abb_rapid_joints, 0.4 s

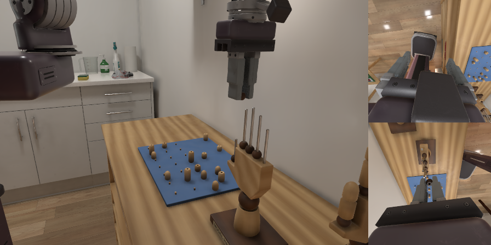R joints 113 31 16 88 1 46 -136, -111 -590 306, 1 1 -100, -37 93 0, 16. L joints -39 20 29 99 0 33 39, 346 -48 276, 0 0 -100, 0 -100 0, 94. Torso joints 836. Base. Camera -555 -450 394, 95 -7 -31, -8 -100 0
T_ROB_R: MoveAbsJ [113.3,31.1,16.0,88.1,0.7,45.6,-135.6], vmax, fine, tool0;
T_ROB_R: g_MoveTo 16.4;
T_ROB_L: MoveAbsJ [-39.3,19.5,28.8,99.0,0.1,32.5,39.2], vmax, fine, tool0;
T_ROB_L: g_MoveTo 94.0;
Set_torso [836.2];
Set_base [0.0,0.0,0.0];

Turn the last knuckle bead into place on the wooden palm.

T_ROB_R: MoveAbsJ [118.2,43.1,12.0,74.2,0.1,51.2,-132.2], vmax, fine, tool0;
T_ROB_R: g_MoveTo 0.4;
T_ROB_L: MoveAbsJ [-39.3,19.6,28.8,99.0,0.1,32.5,39.2], vmax, fine, tool0;
Set_base [-0.1,-0.1,0.0];
